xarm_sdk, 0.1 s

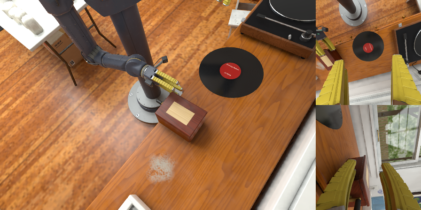R 507 21 118, 90 43 0, 11 -24 97, 66. L 422 317 363, 0 0 -100, -17 99 0, 110. Camera 864 -138 790, -44 7 -89, 45 88 -15
right.set_servo_cartesian([507.1, 20.8, 118.4, 89.8, -15.1, 115.3])
right.set_gripper_position(508)
left.set_servo_cartesian([422.4, 316.8, 363.4, 180.0, 0.0, -170.1])
left.set_gripper_position(849)

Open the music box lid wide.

right.set_servo_cartesian([514.1, 17.6, 130.4, 89.9, -15.3, 115.4])
right.set_gripper_position(548)
left.set_servo_cartesian([422.2, 316.9, 363.5, 180.0, 0.0, -170.1])
